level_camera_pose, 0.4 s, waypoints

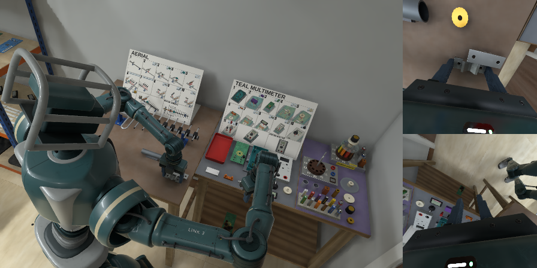R 280 874 561, 0 100 0, -91 0 -41, 32. L -14 1041 749, 0 100 1, 93 0 -36, 71. Base. Camera 1056, 8 71 70, 99 -11 0
R570718390500600500409500459032 L497760437500600501593500464071 B500500500

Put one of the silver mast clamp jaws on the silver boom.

L496759437500600501593500464060
